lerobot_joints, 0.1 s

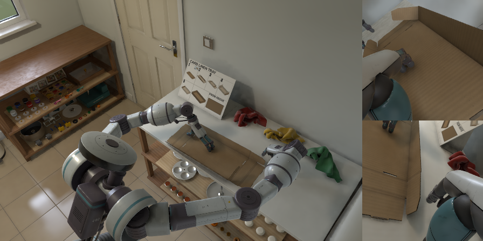R joints 122 40 -90 45 125 -75 -75, 931 -368 844, 0 0 -100, 26 97 0, 86, tips 21 -14 152, 22 130 153, 8 54 93. L joints 98 36 -61 87 96 -75 -49, 779 77 797, 1 -2 -100, 2 100 -2, 119, tips 21 44 130, 30 -159 130, 6 -160 131. Torso joints 305. Base. Camera -144 -809 2293, 47 53 -71, 71 -70 -6
{"right_j1.pos": 121.7, "right_j2.pos": 40.0, "right_j3.pos": -90.0, "right_j4.pos": 45.5, "right_j5.pos": 125.5, "right_j6.pos": -75.5, "right_j7.pos": -75.3, "right_grip.pos": 72, "right_thumb_x.pos": 21.2, "right_thumb_y.pos": -14.1, "right_thumb_z.pos": 151.7, "right_index_x.pos": 21.6, "right_index_y.pos": 129.5, "right_index_z.pos": 152.8, "right_middle_x.pos": 8.3, "right_middle_y.pos": 54.1, "right_middle_z.pos": 93.3, "left_j1.pos": 98.2, "left_j2.pos": 36.4, "left_j3.pos": -60.5, "left_j4.pos": 87.4, "left_j5.pos": 95.6, "left_j6.pos": -74.9, "left_j7.pos": -49.0, "left_grip.pos": 100, "left_thumb_x.pos": 21.1, "left_thumb_y.pos": 44.2, "left_thumb_z.pos": 130.0, "left_index_x.pos": 30.3, "left_index_y.pos": -159.5, "left_index_z.pos": 130.4, "left_middle_x.pos": 5.9, "left_middle_y.pos": -160.3, "left_middle_z.pos": 131.5, "t1.pos": 304.7, "forward.pos": 0.0, "left.pos": 0.0, "turn_left.pos": 0.0}

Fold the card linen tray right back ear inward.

{"right_j1.pos": 121.1, "right_j2.pos": 39.4, "right_j3.pos": -89.8, "right_j4.pos": 44.6, "right_j5.pos": 125.3, "right_j6.pos": -75.2, "right_j7.pos": -75.9, "right_grip.pos": 72, "right_thumb_x.pos": 21.2, "right_thumb_y.pos": -14.2, "right_thumb_z.pos": 151.7, "right_index_x.pos": 21.3, "right_index_y.pos": 128.8, "right_index_z.pos": 152.5, "right_middle_x.pos": 8.1, "right_middle_y.pos": 54.5, "right_middle_z.pos": 93.2, "left_j1.pos": 98.3, "left_j2.pos": 35.8, "left_j3.pos": -61.8, "left_j4.pos": 86.4, "left_j5.pos": 94.5, "left_j6.pos": -75.7, "left_j7.pos": -48.8, "left_grip.pos": 100, "left_thumb_x.pos": 21.3, "left_thumb_y.pos": 37.4, "left_thumb_z.pos": 135.3, "left_index_x.pos": 29.9, "left_index_y.pos": -159.4, "left_index_z.pos": 130.1, "left_middle_x.pos": 6.6, "left_middle_y.pos": -148.4, "left_middle_z.pos": 138.4, "t1.pos": 304.1, "forward.pos": 0.0, "left.pos": 0.0, "turn_left.pos": 0.0}
